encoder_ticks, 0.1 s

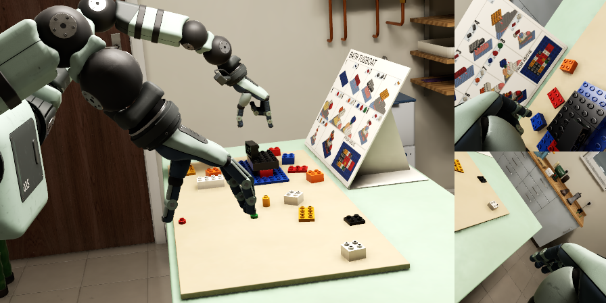R joints 158 69 53 103 77 -15 -68, 463 -371 213, 0 0 -100, 98 21 0, 81, tips 13 -10 103, 18 89 104, 3 89 105, -11 90 102. L joints 150 32 4 86 24 -26 -37, 568 400 138, -11 4 -99, -99 -6 11, 42, tips 13 -4 105, 13 -79 107, 6 -37 62, -8 -34 55. Torso joints 603. Base. Camera 496 -1109 490, 0 96 -27, 100 -2 -8
3841,2833,2652,3218,2919,1878,1277,81,13,-10,103,18,89,104,3,89,105,-11,90,102,3750,2410,2095,3026,2325,1757,1629,42,13,-4,105,13,-79,107,6,-37,62,-8,-34,55,603,0,0,2048

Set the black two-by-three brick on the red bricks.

3841,2833,2652,3218,2919,1878,1277,81,13,-10,103,18,89,104,3,89,105,-11,90,102,3730,2361,2109,3025,2392,1778,1731,42,12,-2,104,12,-81,105,6,-37,62,-8,-34,55,603,0,0,2048
